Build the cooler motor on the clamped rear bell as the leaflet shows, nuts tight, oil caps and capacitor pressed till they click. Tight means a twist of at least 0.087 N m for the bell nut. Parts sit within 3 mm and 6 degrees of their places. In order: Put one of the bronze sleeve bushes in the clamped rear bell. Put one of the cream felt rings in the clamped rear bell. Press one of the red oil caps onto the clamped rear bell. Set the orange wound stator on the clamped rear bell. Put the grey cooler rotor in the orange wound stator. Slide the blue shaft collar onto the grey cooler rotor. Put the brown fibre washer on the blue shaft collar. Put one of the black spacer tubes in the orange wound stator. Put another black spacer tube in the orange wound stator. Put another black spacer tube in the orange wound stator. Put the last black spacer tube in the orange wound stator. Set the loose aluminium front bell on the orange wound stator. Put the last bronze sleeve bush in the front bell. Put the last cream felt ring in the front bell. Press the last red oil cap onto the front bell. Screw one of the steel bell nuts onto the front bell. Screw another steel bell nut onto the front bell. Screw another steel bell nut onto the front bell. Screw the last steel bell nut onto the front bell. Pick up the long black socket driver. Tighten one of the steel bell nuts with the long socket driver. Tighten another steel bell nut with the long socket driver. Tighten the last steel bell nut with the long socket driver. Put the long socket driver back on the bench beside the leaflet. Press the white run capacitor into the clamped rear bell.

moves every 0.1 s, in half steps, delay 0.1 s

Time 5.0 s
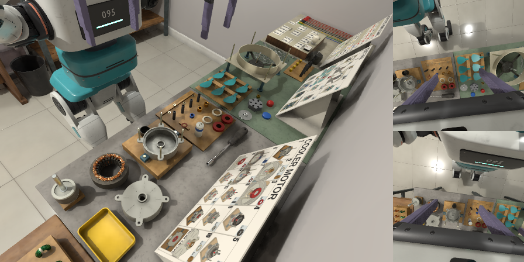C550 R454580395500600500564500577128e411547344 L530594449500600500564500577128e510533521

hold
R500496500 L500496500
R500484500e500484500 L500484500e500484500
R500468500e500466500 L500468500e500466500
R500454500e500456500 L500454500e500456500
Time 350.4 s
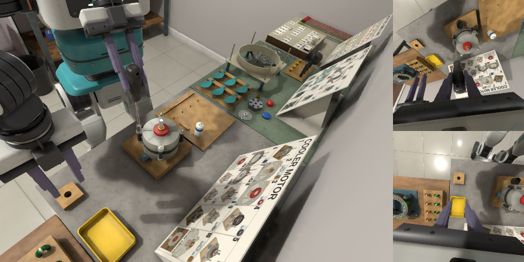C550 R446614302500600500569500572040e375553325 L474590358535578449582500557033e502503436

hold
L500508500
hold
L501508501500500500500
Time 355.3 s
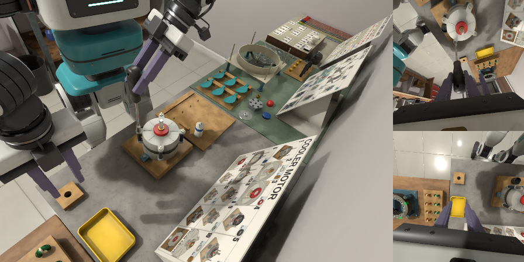C550 R446614302500600500569500572040e375553325 L471591358448578464557500418033e544542447

L497500503499524501500
L497500503500518500500
L499500501500512500500
L499500501501506501500
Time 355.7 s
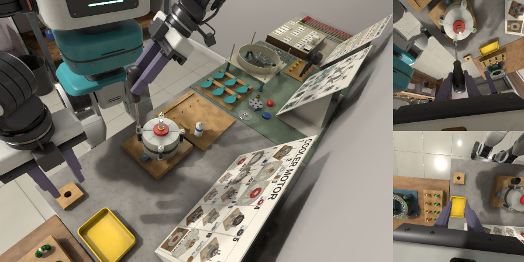C550 R446614302500600500569500572040e375553325 L471591358444578472544500410033e544546443

L499500501501494501500
L499500501501486501500e504488516
L500496500500486503500
L500492500501492501500
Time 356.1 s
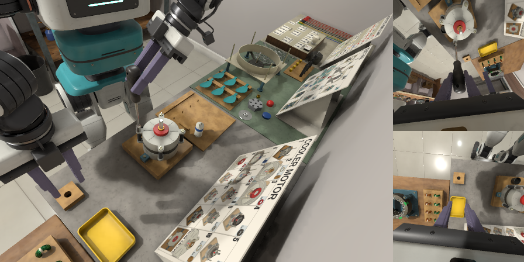C550 R446614302500600500569500572040e375553325 L471591359445578470547500412033e544545445

L500488500
L500486500
L500482500
L500478500
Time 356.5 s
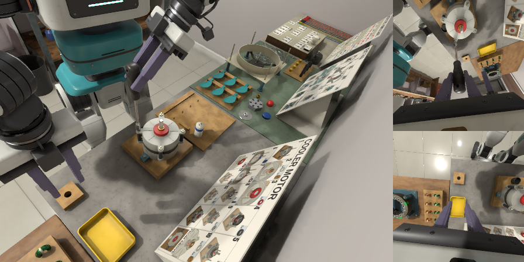C550 R446614302500600500569500572040e375553325 L471589359445578469550501414033e544543445

L500476500
L500474500
L500482500
hold
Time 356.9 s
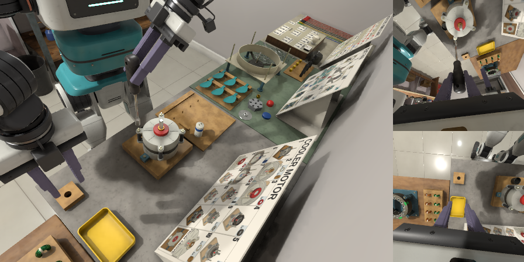C550 R446614302500600500569500572040e375553325 L471583359445578469550500414033e543542445

hold
L500484497500494500500
L503466497499484499500e495468515
L513452502500470497500e493448531
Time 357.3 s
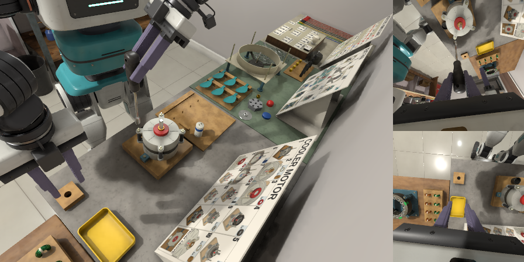C550 R446614302500600500569500572040e375553325 L471582358446578468552501415033e543540446

L525450510505458493500
L549474520512446489500
L567506531519438485500
L576522539523434484500e477444543
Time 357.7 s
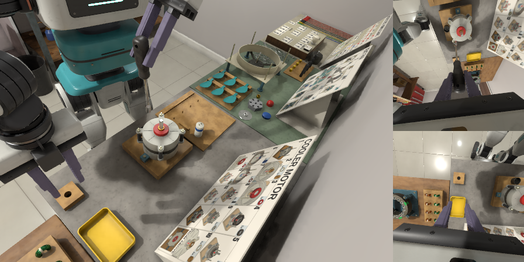C550 R446614302500600500569500572040e375553325 L477574360462582456575500434033e541528454

L577526543526434487500e473448533
L576526547527434491500e475458523
L574526548527434494500
L572526548530434497500
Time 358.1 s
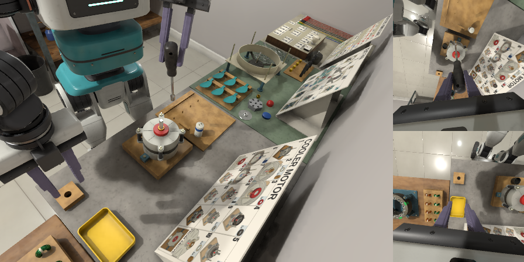C550 R446614302500600500569500572040e375553325 L494579370491592461598501479033e536518462

L570526547530434500500
L569526548528434504500e490490501
L567524550527434508500e496494504
L563524551525434512500e504504504
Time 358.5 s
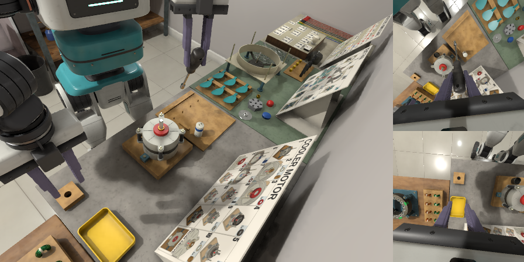C550 R446614302500600500569500572040e375553325 L511585382505599485594500535033e534515463

L560526548523434514500e511512503
L559528541523436517500
L557534532522436521500e531542498
L553544516517436525500e544564495
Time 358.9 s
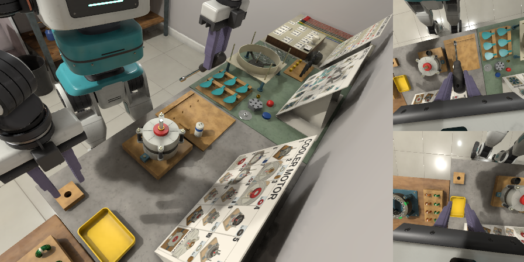C550 R446614302500600500569500572040e375553325 L523590391498600502570500572033e536517464

L549554504514438528500e543568490
L547560492513438529500e537572490
L546564485510438532500e534578496
L546564482506438533500
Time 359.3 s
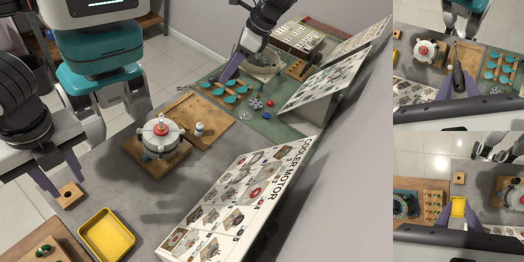C550 R446614302500600500569500572040e375553325 L535604392471595506521500598033e545532462

L548564481500436533500e528574515
L548562478494436532500
L551562475490438531500
L552560474487438531500e517572539
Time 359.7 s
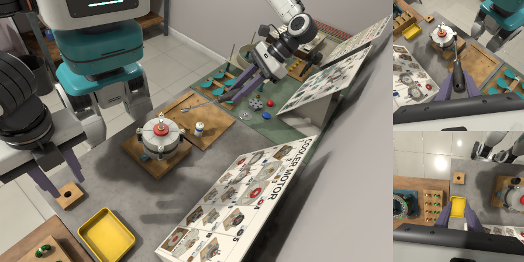C550 R446614302500600500569500572040e375553325 L546618387448584486473500596033e551549465

L554562473486438529500e512574543
Re500500500 L552572474483444523500e507578546
L545582478484452518500e501586540
L529592487488470511500e495582521
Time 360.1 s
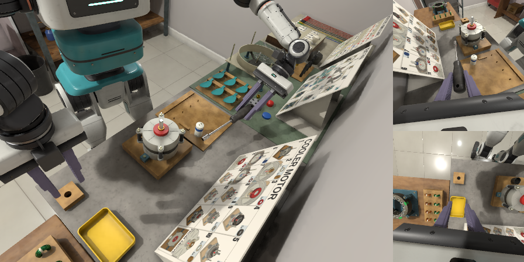C550 R446614302500600500569500572040e375553325 L557633382446570453434500575033e554565473

L513596493493488504500e490572498
L500590494e488560484
L499578499500500500500e488548478
L499556499e489530483
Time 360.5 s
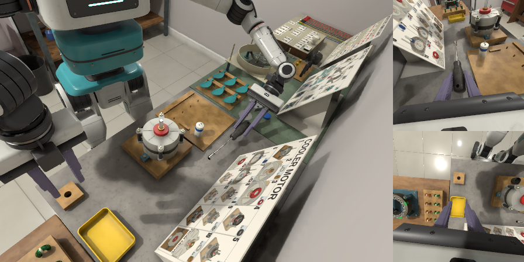C550 R446614302500600500569500572040e375553325 L560654381448566446427500569033e552581473

L497536500e493522490
L500516500
L500504500
hold
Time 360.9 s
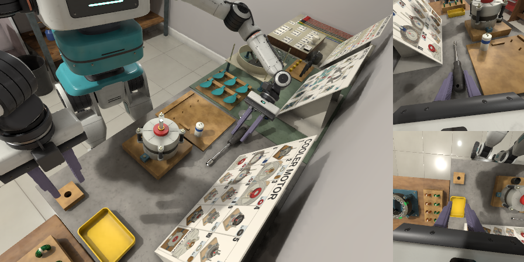C550 R446614302500600500569500572040e375553325 L560660381448566446427500569033e550587470

hold
hold
L500500500500500500519
hold
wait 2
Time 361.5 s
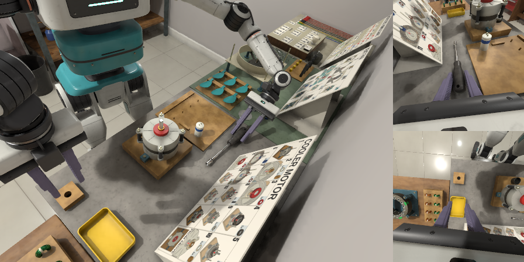C550 R446614302500600500569500572040e375553325 L560660381448566446427500569036e550587470

L500490500
L500472500
L500450500
L499428501
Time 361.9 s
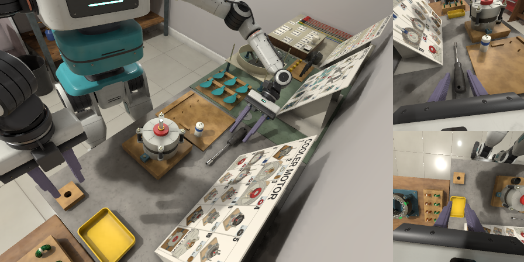C550 R446614302500600500569500572040e375553325 L560658381448566446427500569052e551585472

L489416502506510495500
L472416504516528482500
L457428507522544471490e507432464
L451440509524552464500
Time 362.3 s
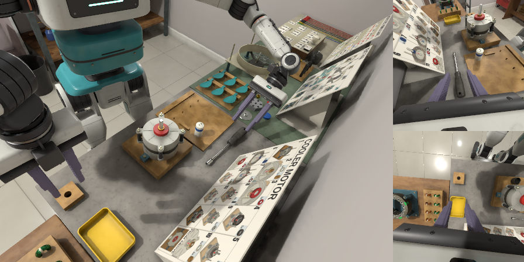C550 R446614302500600500569500572040e375553325 L558643381448570451431500573052e553576474

L453448511523554460500
L454450509520556457500
L453456505515558457500
L450470502509560459500
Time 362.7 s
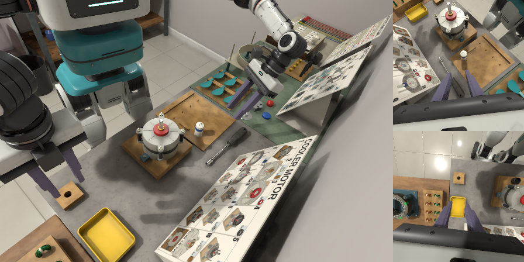C550 R446614302500600500569500572040e375553325 L548630383458589483464501593042e553562464

L446492501503562465500e489464464
L439516499498566472500
L434534496495568477500
L432546494494568479500
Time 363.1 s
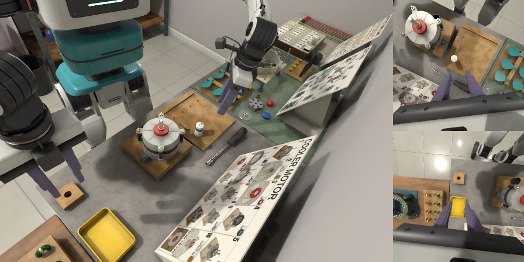C550 R446614302500600500569500572040e375553325 L535626383487599502517500599042e551554457

L445554493494560484500
L463562496495544491500
L482560498497528497500e498518489
L493550498499514501500
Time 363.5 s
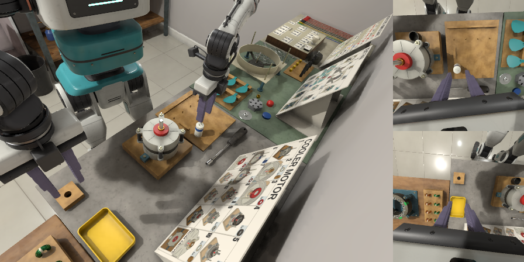C550 R446614302500600500569500572040e375553325 L523638382500600501558499582042e549558451

L499530499499506501500
hold
hold
hold
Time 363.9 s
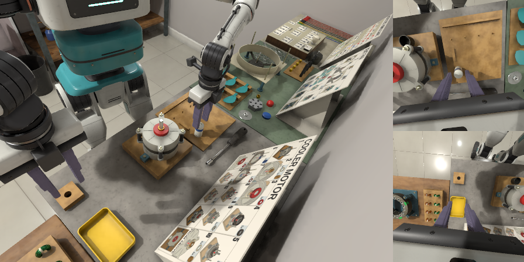C550 R446614302500600500569500572040e375553325 L522645382500600500563500577042e549561450

L501502499
L503508497
L501524499
L500536500
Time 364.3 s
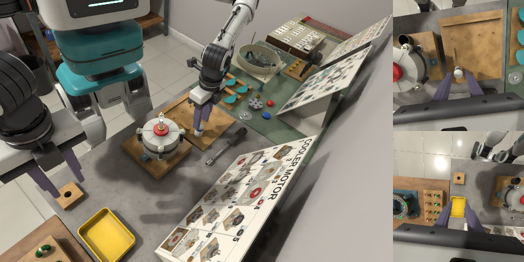C550 R446614302500600500569500572040e375553325 L523646381500600500563500577042e549561450

L500536500
L500528500
L500518500
hold
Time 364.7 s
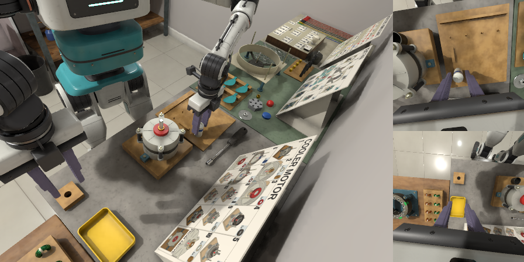C550 R446614302500600500569500572040e375553325 L523654382500600500563500577042e549565449

hold
L499500499500500500460
L499500499500500500460
L500500500500500500460
hold
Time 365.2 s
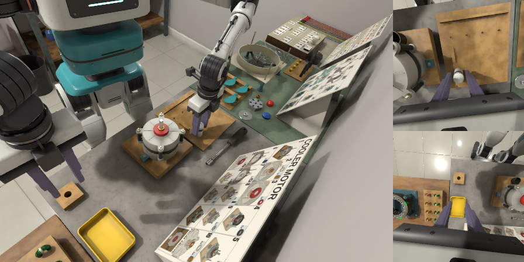C550 R446614302500600500569500572040e375553325 L523654381500600500563500577042e549565448

L500500500500500500471
hold
hold
L500496500
L500488500
